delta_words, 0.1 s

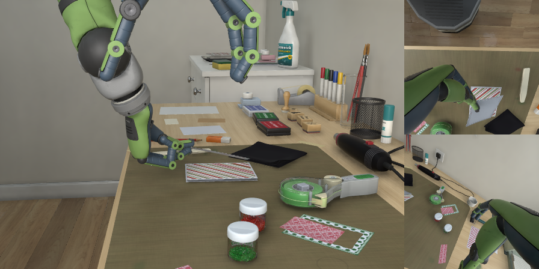R -31 50 466, 0 100 0, 100 0 9, 118, tips 15 -28 141, 23 110 144, 6 110 144. L -33 236 802, 71 39 59, 30 -92 25, 0, tips 16 -30 146, 15 -44 145, 6 -37 75. Camera 303, 0 25 97, 100 0 0

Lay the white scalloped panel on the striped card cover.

R right 0 tipaway 0 L right 8 down 23 away 6 tipnear 5 tipleft 6t499489499i502512494m501500497
